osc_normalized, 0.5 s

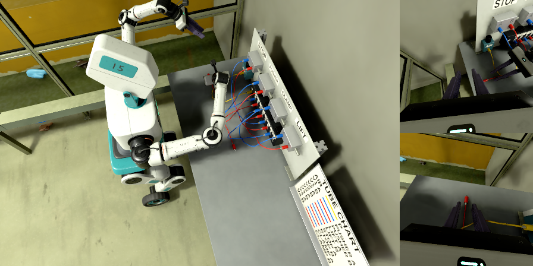R 476 208 908, -1 67 -74, 100 2 0, 34. L 461 360 1099, 66 -10 -74, -15 -99 0, 34. Base. Camera 226 -708 2109, 8 44 -90, 97 -24 -3

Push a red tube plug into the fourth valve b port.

[-0.002, 0.055, -0.050, 0.000, 0.000, 0.000, 0.43, 0.000, 0.000, 0.000, 0.000, 0.000, 0.000, 0.47, 0.000, 0.000, 0.000]
